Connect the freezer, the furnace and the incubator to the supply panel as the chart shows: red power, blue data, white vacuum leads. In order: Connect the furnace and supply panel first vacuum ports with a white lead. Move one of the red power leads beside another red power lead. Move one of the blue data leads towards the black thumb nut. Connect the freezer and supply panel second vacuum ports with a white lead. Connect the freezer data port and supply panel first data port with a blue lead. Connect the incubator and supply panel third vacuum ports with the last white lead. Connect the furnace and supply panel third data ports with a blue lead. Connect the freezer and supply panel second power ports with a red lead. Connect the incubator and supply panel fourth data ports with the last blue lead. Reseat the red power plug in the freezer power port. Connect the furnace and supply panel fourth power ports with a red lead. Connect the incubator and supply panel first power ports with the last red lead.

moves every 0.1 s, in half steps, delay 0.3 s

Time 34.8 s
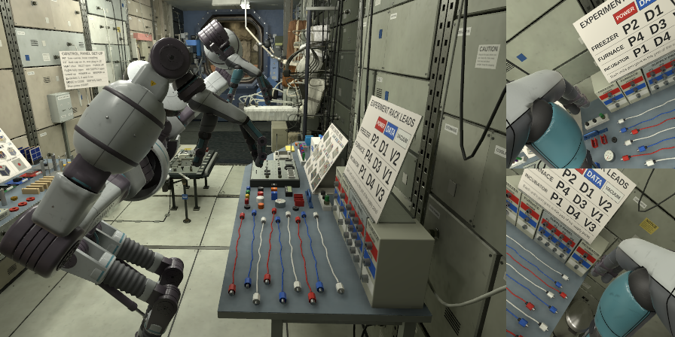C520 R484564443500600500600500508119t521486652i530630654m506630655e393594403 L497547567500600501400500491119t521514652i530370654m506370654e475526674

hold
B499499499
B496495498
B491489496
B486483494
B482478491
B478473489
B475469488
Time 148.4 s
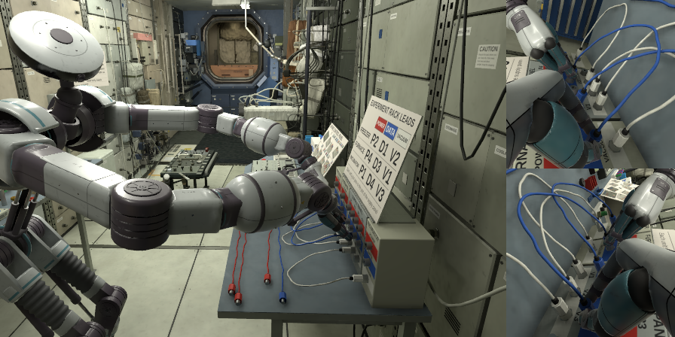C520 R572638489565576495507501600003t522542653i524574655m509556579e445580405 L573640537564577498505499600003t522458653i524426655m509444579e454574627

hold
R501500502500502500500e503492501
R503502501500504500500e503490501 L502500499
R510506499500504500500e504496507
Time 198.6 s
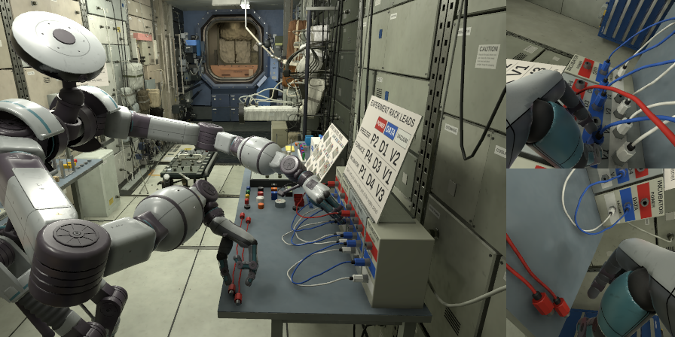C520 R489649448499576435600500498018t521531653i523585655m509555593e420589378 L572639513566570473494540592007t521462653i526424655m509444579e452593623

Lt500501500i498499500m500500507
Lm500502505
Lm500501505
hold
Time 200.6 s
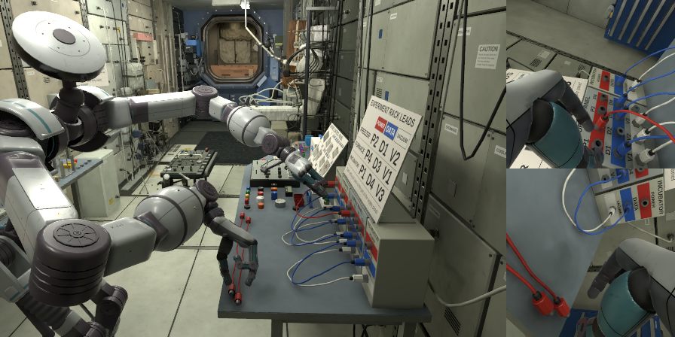C520 R489649448499576435600500498018t521531653i523585655m509555593e420589378 L557619523567571477490539592015t521467653i523418655m509446592e447556639

L517536495498510501500e495614497
L525542488497514499500e500618479
L531552480497518499500e504626459
L534562476497516499500
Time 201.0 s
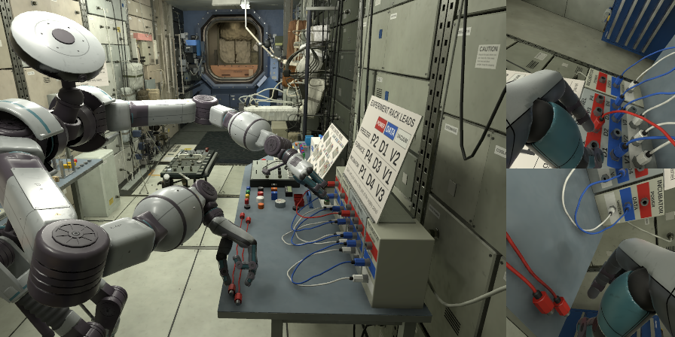C520 R489649448499576435600500498018t521531653i523585655m509555593e420589378 L559622521565571475493538592015t521467653i523418655m509446592e447566639

L539556477497510499500
L535548478
L530536482
L523526486
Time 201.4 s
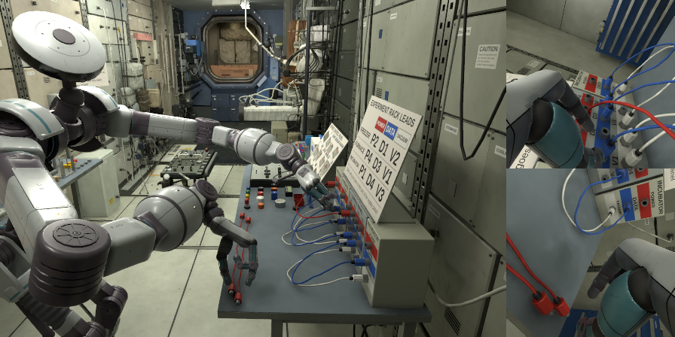C520 R489649448499576435600500498018t521531653i523585655m509555593e420589378 L565632517562571467504540592015t521467653i523418655m509446592e448589632

L516520491
L511510494
hold
L500502500
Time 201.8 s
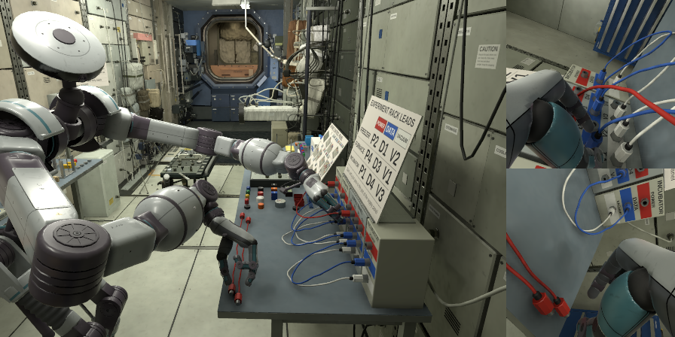C520 R489649448499576435600500498018t521531653i523585655m509555593e420589378 L570639513562571466505540591015t521467653i523418655m509446592e450598623

hold
hold
L500498500t500499500i500503500
L499496498t500496500i501505500
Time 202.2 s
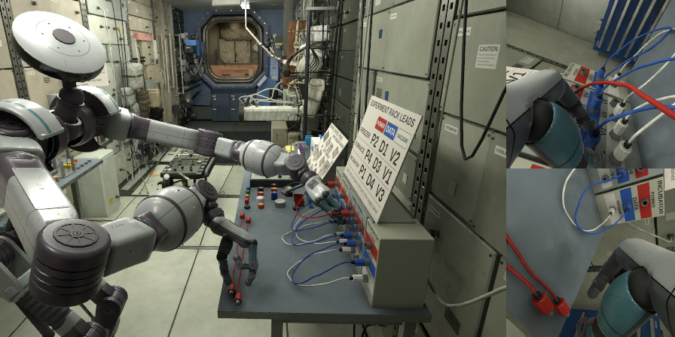C520 R489649448499576435600500498018t521531653i523585655m509555593e420589378 L571640513562570466504540591015t521467653i523418655m509446592e451599621

Li501505500
Lt500496500i501506500
Lt500497500i500505500
Lt500497501i500501500
Lt500497500i500499499
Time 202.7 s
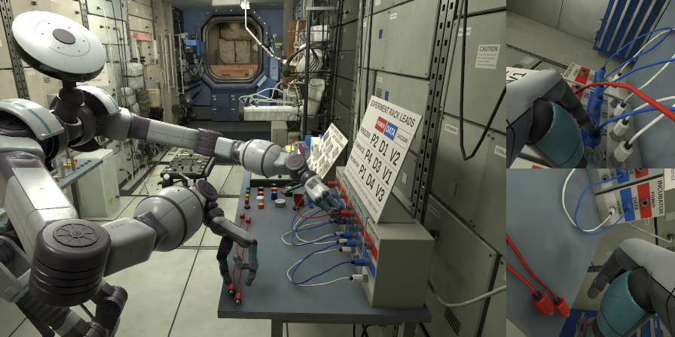C520 R489649448499576435600500498018t521531653i523585655m509555593e420589378 L571640513562570466504540591010t521464653i524422655m509446592e451599621

Lt500496499i501507498
L500500500t501488496i503518495m500500497
Lt502480493i504527491m500501496
Lt503477492i505527490
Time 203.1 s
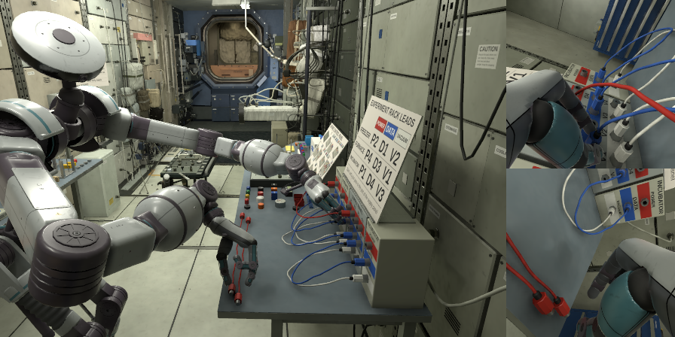C520 R489649448499576435600500498018t521531653i523585655m509555593e420589378 L571640513562570466504540591007t522461654i524423655m509446593e451599621

Lt503476491m500500496
L496502501m500500496
L494502500m500500496
L493502498m500500496
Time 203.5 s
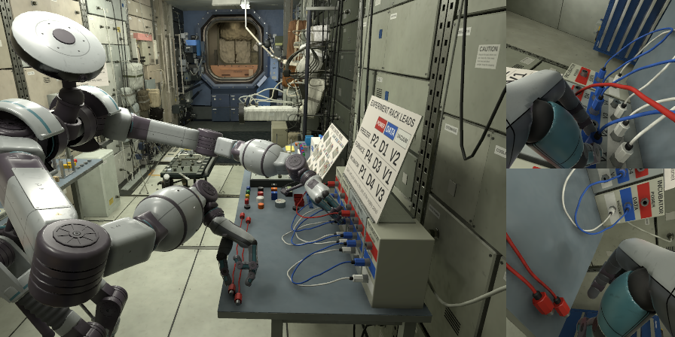C520 R489649448499576435600500498018t521531653i523585655m509555593e420589378 L571640513562570466504540591003t521461653i524427655m509446589e451599621

hold
Lt505477492i501526489m500500496
hold
Lm500499497
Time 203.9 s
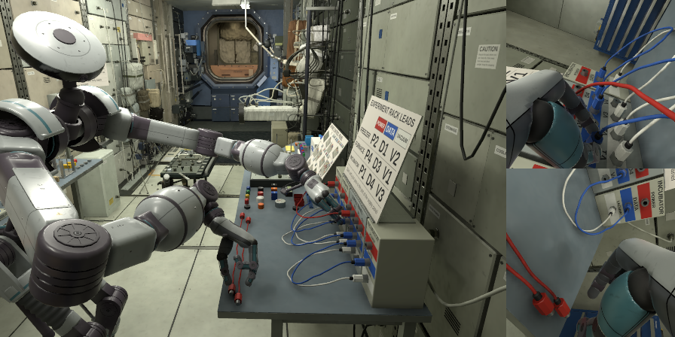C520 R489650448499576435600500498018t521531653i523585655m509555593e420589378 L571640513563570466504540591003t521460652i528427655m509446584e451599621

hold
hold
L497502497t503487497i499515495
L499502496t500499500i500501500m500501501
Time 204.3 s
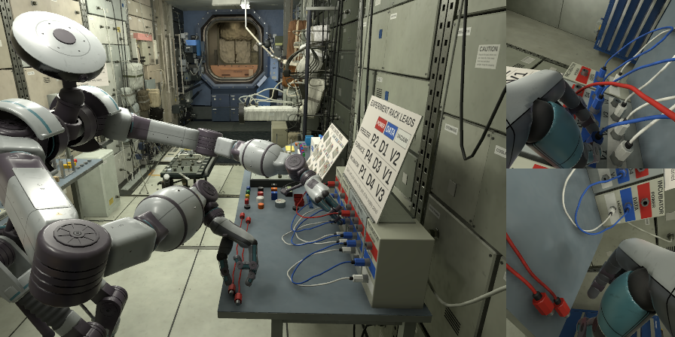C520 R489650448499576435600500498018t521531653i523585655m509555593e420589378 L571640513563570466504540591003t521460652i529427655m509445580e451599621

Lt500501500i500499500
hold
L500502500494502500500t501500499i501499499
L501502502485500500500t501500500e487534498
L501506504475500502500t500503500i500496500
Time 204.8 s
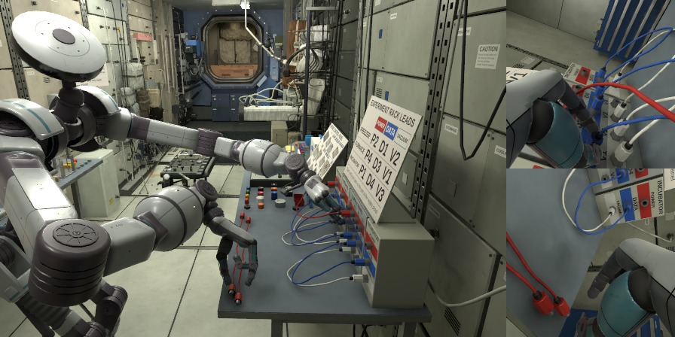C520 R489649448499576435600500498018t521531653i523585655m509555593e420589378 L571640513563570466504540591006t520462653i528425656m509446580e451599621

L502504506469500502500t501506500i499492500m500500505
L502508506469500502500t501507500i496493500m500500508
L504504505473500500500t501504501i495496500m500500508
L503502503477500501500t500500501m500499507
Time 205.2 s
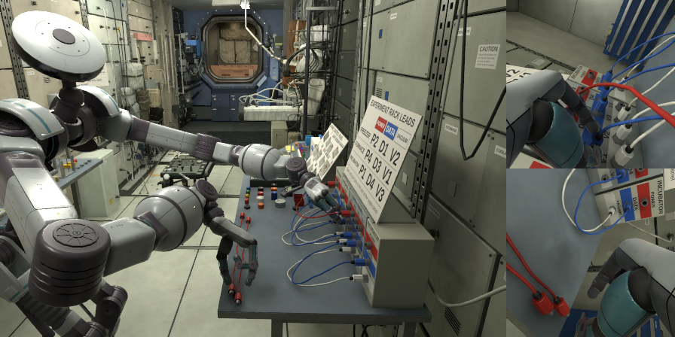C520 R489649448499576435600500498018t521531653i523585655m509555593e420589378 L571640513562566458504550586009t521464653i529423655m509446581e449605620

L501502504483498499500t500497501m499499505
Lt500497500i499500500
hold
L500500500498500501500m500500501
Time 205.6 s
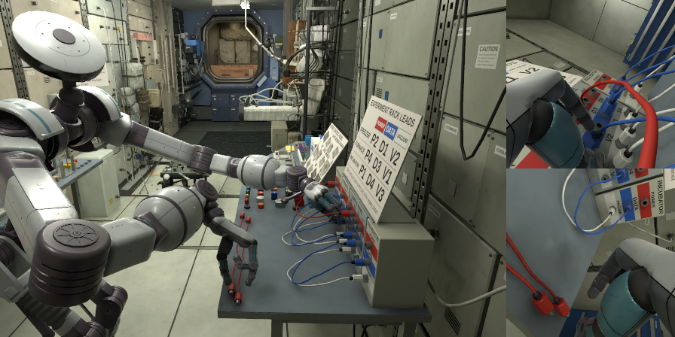C520 R489649448499576435600500498018t521531653i523585655m509555593e420589378 L571640513561559447504565576017t521469653i524417655m509446590e444618616

Le503496501
L500502500500500500500
hold
hold
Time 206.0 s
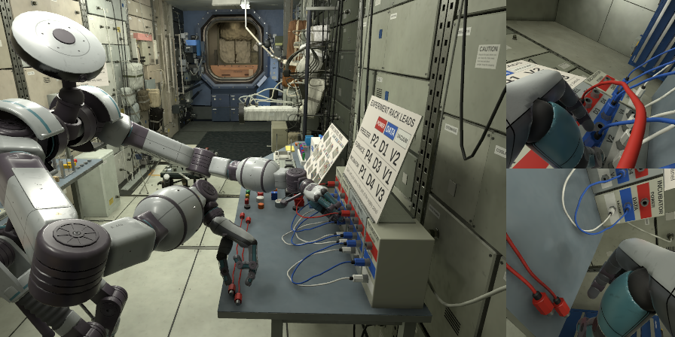C520 R489649448499576435600500498018t521531653i523585655m509555593e420589378 L571640513561557445503567574014t522466653i523417655m508446593e443621615

hold
L502498499t500498500i500503500
L502496499499502498500t500495500i500506500
Li500506500
Lt500495500i501506500
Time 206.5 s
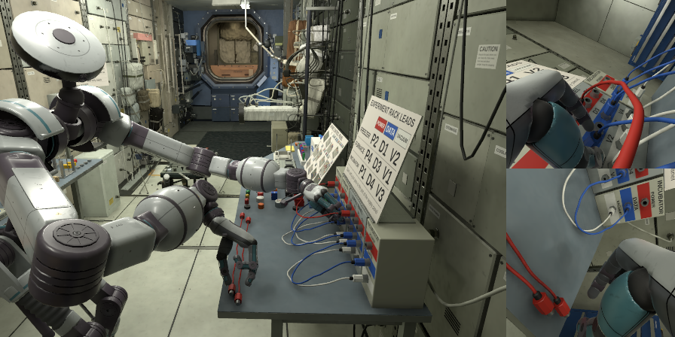C520 R489649448499576435600500498018t521531653i523585655m509555593e420589378 L571640513561557446503567574014t522466653i523417655m508446593e443620615

L499500498t500501500i501506500
Li501506500
Lt500494498i501506498
Lt501483495i502513495m500500497
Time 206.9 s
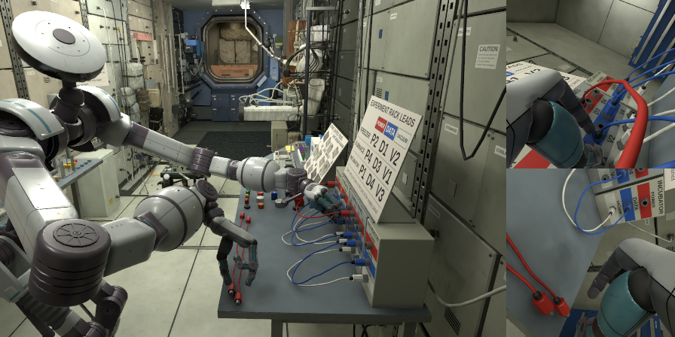C520 R489649448499576435600500498018t521531653i523585655m509555593e420589378 L572640513562557445505567574007t522462654i524424655m508446593e443620615

Lt502474492i503521491m500501496
Lt503473491i504524490
Lm500500496
Lm500500496
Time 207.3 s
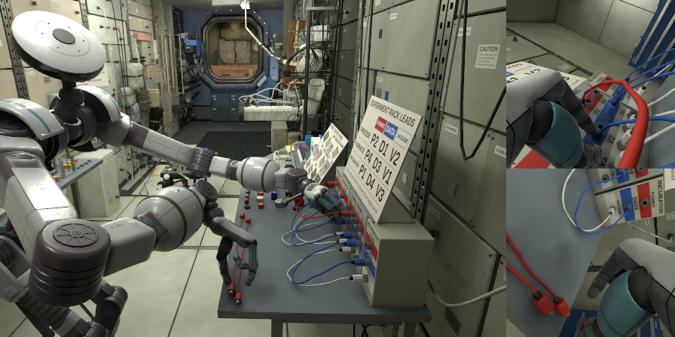C520 R489649448499576435600500498018t521531653i523585655m509555593e420589378 L572640513562557445505567574005t521461653i524427655m508446591e443620615

Lm500500496
L502502499t504470489i505528488m500500496
L506504500t504468488i505529487m500500496
L510506499i505530487m500500496
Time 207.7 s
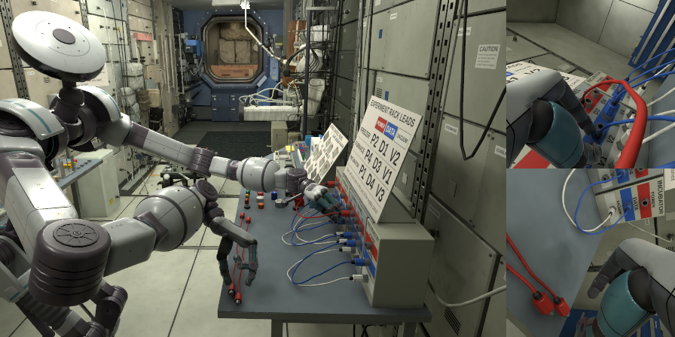C520 R489649448499576435600500498018t521531653i523585655m509555593e420589378 L572640513561557445505567574004t521460653i524427655m508446586e443620615

L514510498i503531486m500500496
L518510496m500499497
L521512500
L523512499
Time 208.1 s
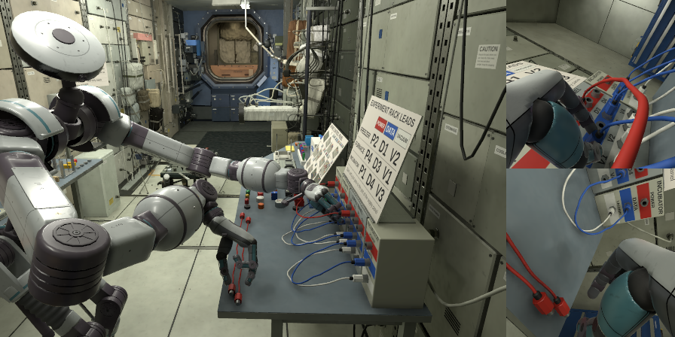C520 R489649448499576435600500498018t521531653i523585655m509555593e420589378 L572640513561556445505567574003t522459653i526427655m508446582e444620614

L523514499
hold
hold
L516510499
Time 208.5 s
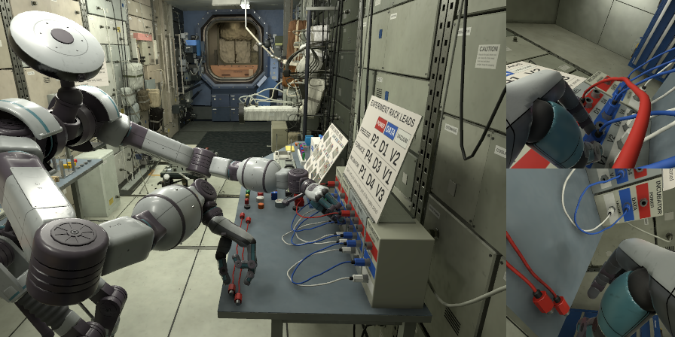C520 R488649448499576435600499498018t521531653i523585655m509555593e420589378 L572640513561556444505567574003t523459653i525427655m508445579e444620612

L511504501
L504502501
L498500501
L497500499
hold
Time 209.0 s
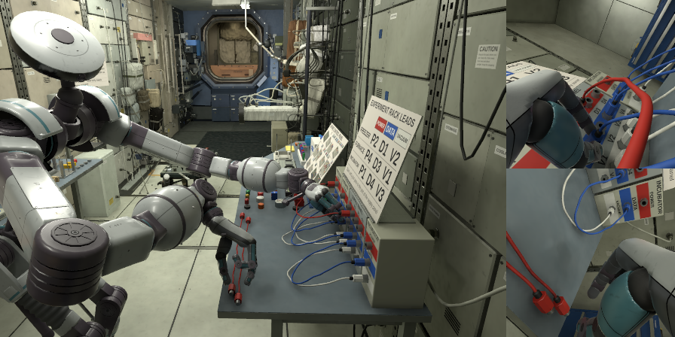C520 R489649448499576435600500498018t521531653i523585655m509555593e420589378 L572640513561557445505567574003t523459653i525427655m508445579e444620613

hold
hold
L506504498
L510508499
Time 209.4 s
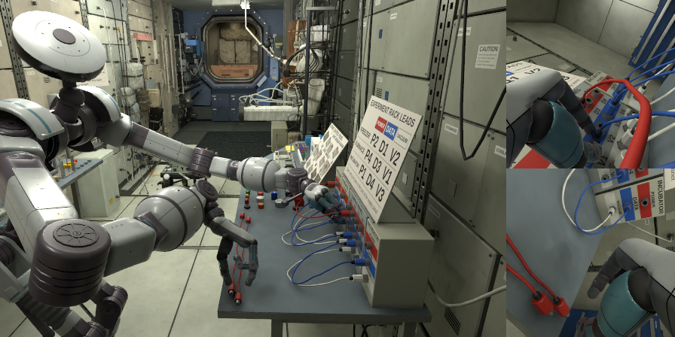C520 R489649448499576435600500498018t521531653i523585655m509555593e420589378 L572640513561557445504567574003t522459653i524427655m508445579e443621614

L514510498
L518512498
L520512498
L523512499
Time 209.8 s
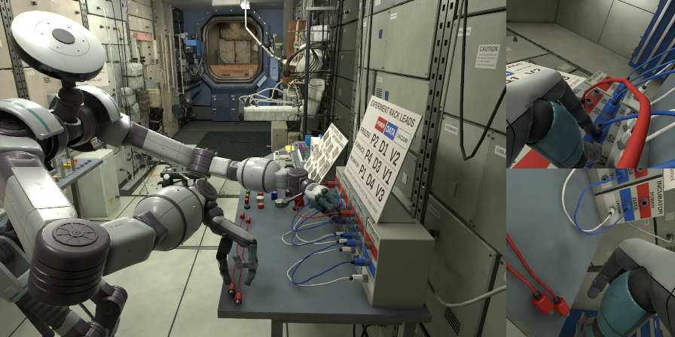C520 R489649448499576435600500498018t521531653i523585655m509555593e420589378 L572640513561556445505567574003t522459653i524427655m508445579e444621613

hold
hold
L520514498
hold
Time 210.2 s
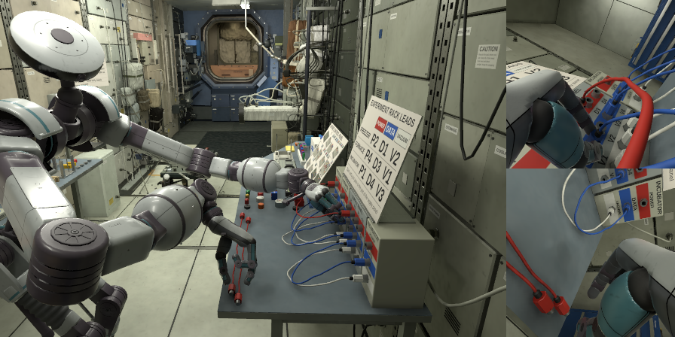C520 R488649448499576435600499498018t521531653i523585655m509555593e420589378 L572640513561556444505567574003t524459653i525427655m508445579e444621612

hold
L516512497e507494496
L510510499e503494501
L506506498e501496504
L501502497e499500503
L499500498e497502505
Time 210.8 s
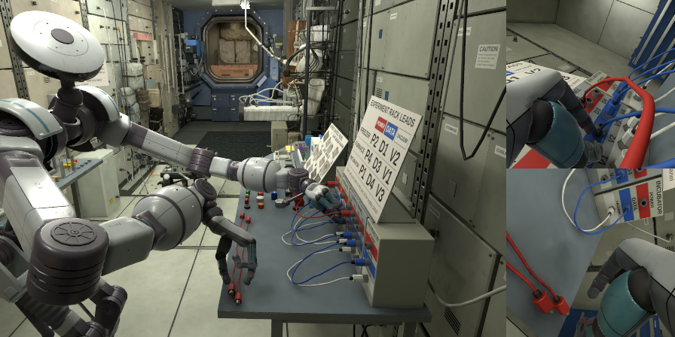C520 R488649448499576435600500498018t521531653i523585655m509555593e420589378 L572640513561557444505567574003t524459653i525426655m508445579e444620613

L497500499e497502505
L496500499e497502503
L497498499e498502501
hold
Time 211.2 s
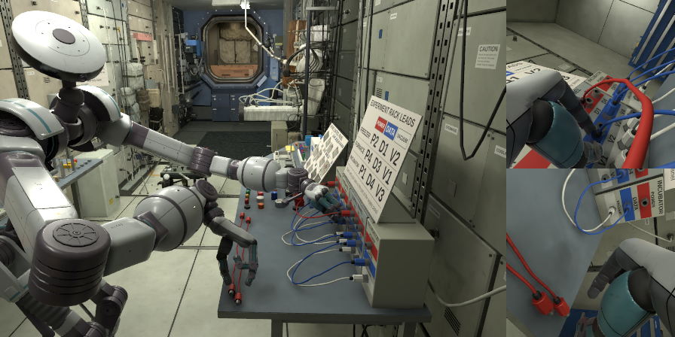C520 R489649448499576435600500498018t521531653i523585655m509555593e420589378 L572640513561557445505567574003t523459653i524427655m508445579e444620614

hold
hold
R499474503t500501500i500498500 Lt501484495i502516494
R501446508500498500500t500505499i500494499m500500498 L500498500t500499500i500501500
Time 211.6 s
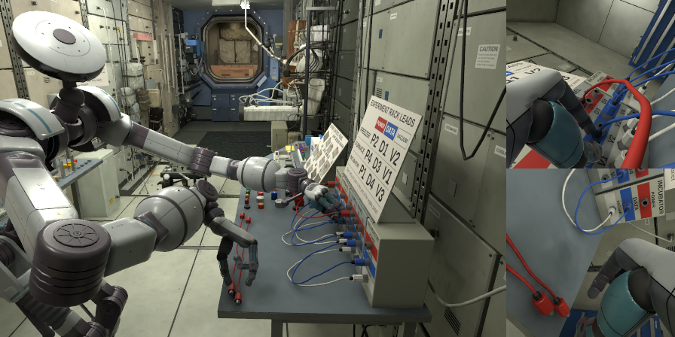C520 R489650448499576435600500498018t521531653i523585655m509555593e420589378 L572640513561557445504567574003t522459653i524427655m508445579e444620615

R510422526500488500500t500501500i500498500m500499500e516462503 Lt500501500i500499500
R522418541500478500500i499500500 L500500500
R533424557500468500500m500500501 Lt500500499i500499500
R537436564500464500500i500501500 L499500503i500499500
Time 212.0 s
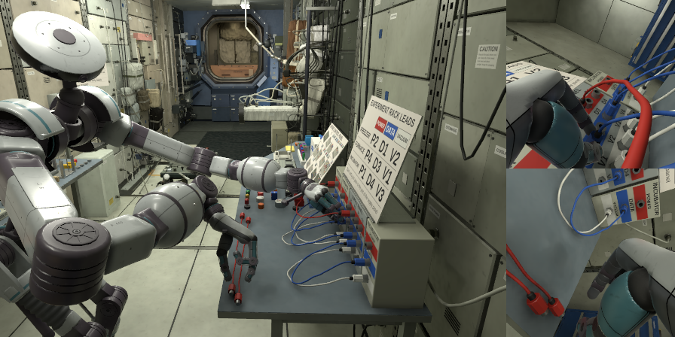C520 R489645448499576435600500499016t521532653i523583655m509555593e420588378 L572640513561557445504567574005t522460653i524426655m508445579e444620615

R538448566500460500500i500501500e521468514 L485486513t500504500i500495500m500500501
R538454566502460499500e519468513 L469470527t499506500i499492499m500501506
R537458564502460499500 L453448544506498500500i499494499m500501505
R538460566503460501500 L447434552513498500500t499502500i499497500m500503506
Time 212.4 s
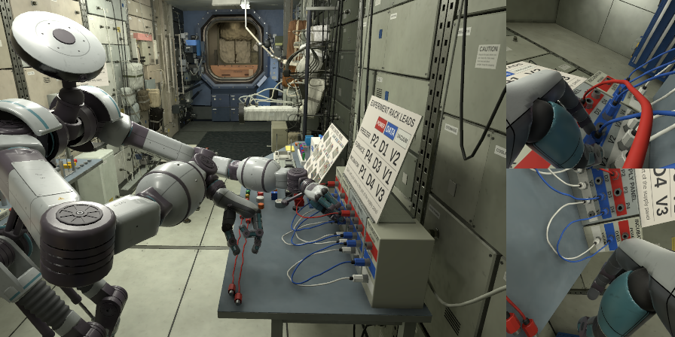C520 R495629459512576436598500518016t521532653i523583655m509554593e425581380 L572639513561557445505567574008t522463653i524424655m508445579e444620615

R540460565500460500500 L452420553523496501500t500499500m500500507
R542462564502458499500 L459422549532496502500
R542464564502458499500e512476511 L469428560536494501500m500498505e495354583
R542464564503458501500e514474512 L472444578536494501500e485368572
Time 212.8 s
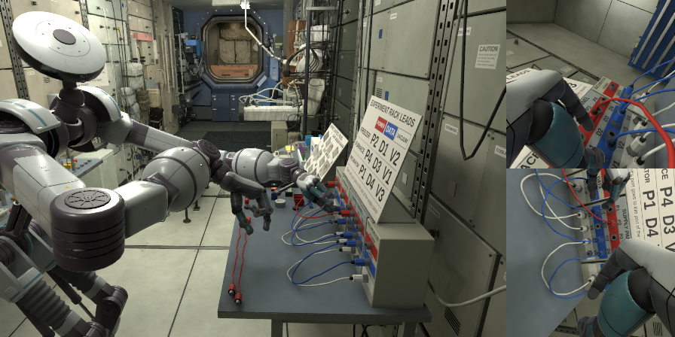C520 R504621472529576441590500544016t521532653i523584655m509554593e428575382 L564631521562559449503564577016t521468653i523418654m508447585e439614629

R546464571502460499500e519476521 L477458593532496502500m500499502e475394565
R548468577502460499500e523484526 L483470604528496504500e470418556
R553470582502460499500e529484533 L488482607524496503500m500500501e467442546
R555472587503460501500e532486540 L490488606521496502500e462458546
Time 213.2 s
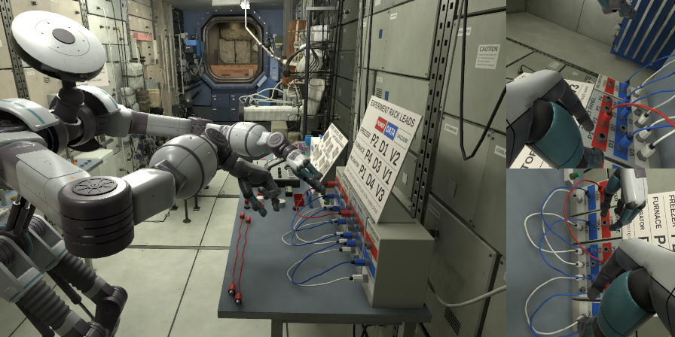C520 R513613485544576451574501568016t521532653i523584655m509554593e432570386 L557618534564569466500544590015t522467653i523417655m509446591e437587647

R558478589503462501500e536488547 L490494606521496502500e459468543
R559480592502464499500e539488555 L492494607520496502500e462472537
R560488594502466499500e541490562 L492498607520496502500e463478535
R558492597502470499500e543494568 L493498609518498503500e462482531
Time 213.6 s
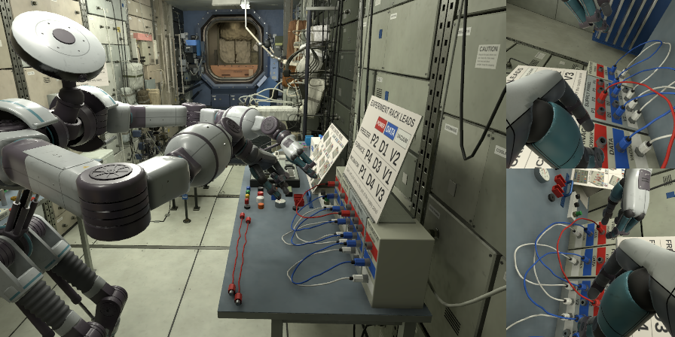C520 R523607502555576465553501585016t521532653i523584655m509554593e438567393 L554614556565574481496528596015t522466653i523417655m509446593e430574658

R558500595502474499500e543498575 L492500607518498503500e463484529
R558502597502478499500e541500581 L492498607517496501500e463484529
R558510597502482499500e541504588 L492500601517496501500e467486523
R558514597502484499500e538508593 L494498594517496501500
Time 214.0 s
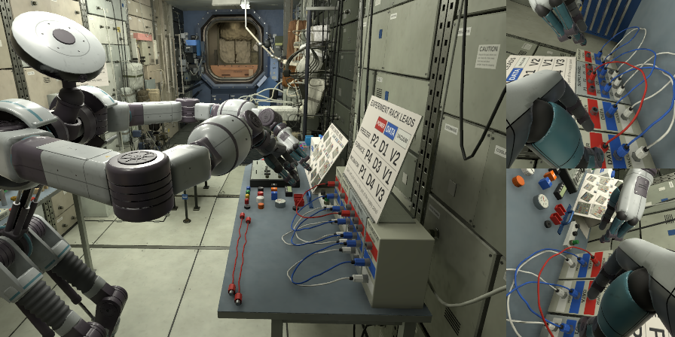C520 R535604522561576478532501595016t521532653i523584655m509554593e447564405 L552613578565576492494515599015t522466653i523417655m509446593e422570665

R556518597501486497500e535510596 L495500575513496502500
R556518597501486497500e532510601 L496502554509498501500
R558518597501486497500e527510605 L499500530506498500500
R560524590502486499500
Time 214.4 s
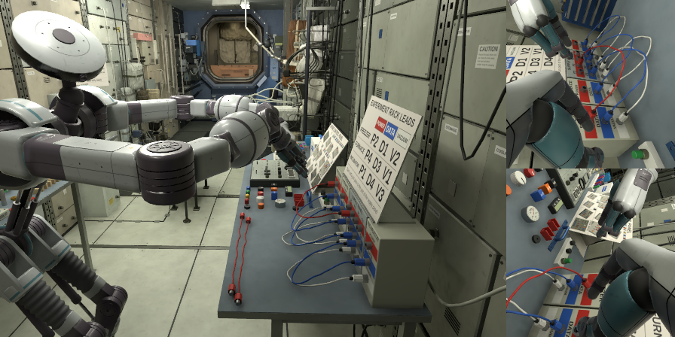C520 R546604542563577487519501598016t521532653i523584655m509554593e455564423 L551613599565576502492504600015t522466653i523417655m509446593e415567670

R560536571502488499500
R561548546500490500500
R550548520499494498500
R535540505
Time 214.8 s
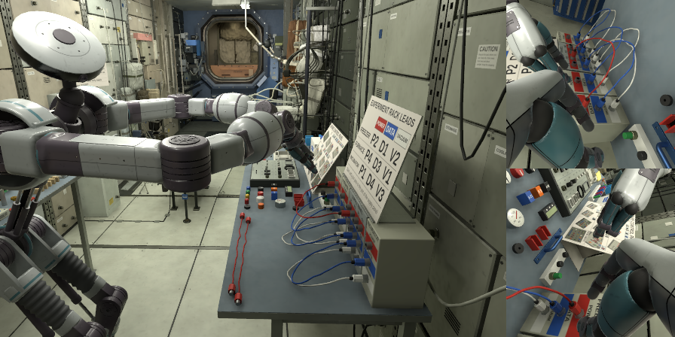C520 R558608561564576493509501600016t521532653i523584655m509554593e461566444 L550613606564576507491499600015t522466653i523417655m509446593e413566672

R518524498501500497500
hold
hold
hold
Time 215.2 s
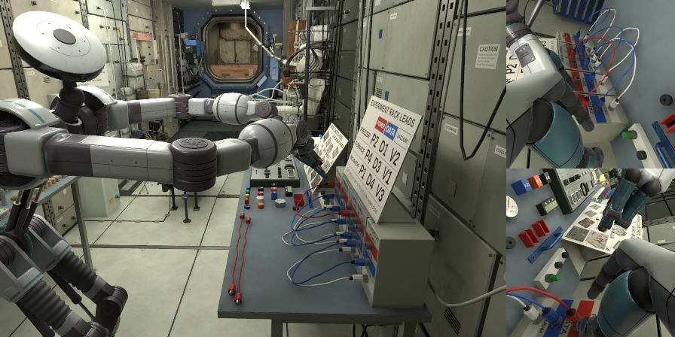C520 R568616567564576496505501600016t521532653i523584655m509554593e462572456 L550613606564576507490499600015t522466653i523417655m509446593e413566672

hold
hold
R512514498
R522526497
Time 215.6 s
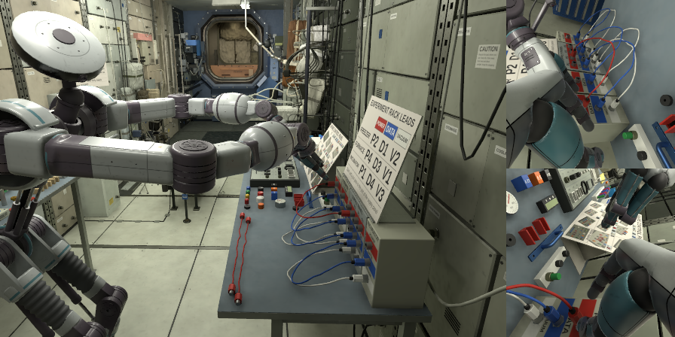C520 R568617567565576497505500600016t521532653i523584655m509554593e462573457 L550613606564576507490499600015t522466653i523417655m509446593e413566672

R527536498
R525532498500498500500e498514521
R519526500e500510519
R515516500
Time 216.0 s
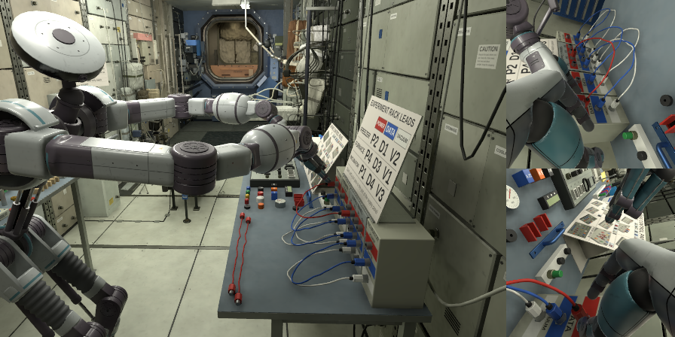C520 R571621567565576497505501600016t521532653i523584655m509554593e462574459 L550613606564576507490499600015t522466653i523417655m509446593e413566672

hold
R504502499
hold
hold
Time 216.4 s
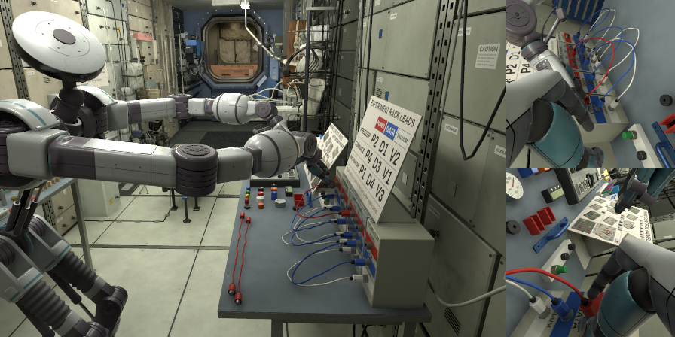C520 R575626567565576497504501600016t521532653i523584655m509554593e462577463 L550613606564576507490499600015t522466653i523417655m509446593e413566672

hold
R499500503t500503500i500496500
R499498503500502500500t500505500i500495500
Ri500495500
Rt500504500i501494500
